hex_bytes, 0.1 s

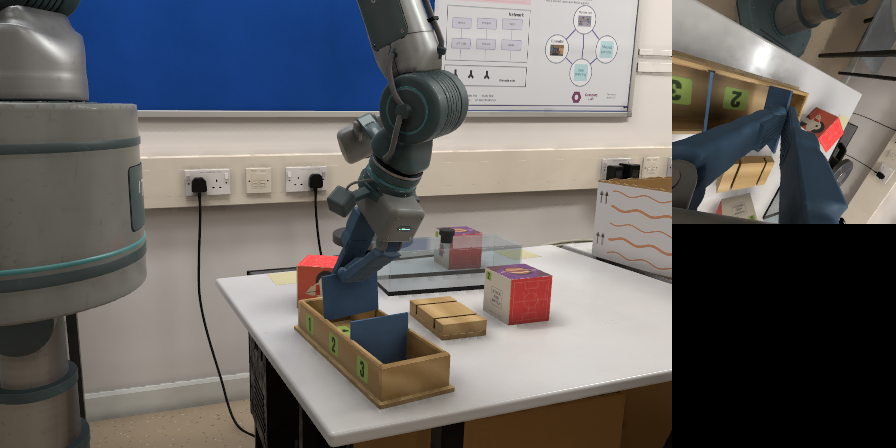R 15 214 739, -32 87 38, -37 -49 79, 0. Camera 318, 0 20 98, 100 0 0

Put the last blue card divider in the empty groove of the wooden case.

7F77FB80F82482D81EFFF
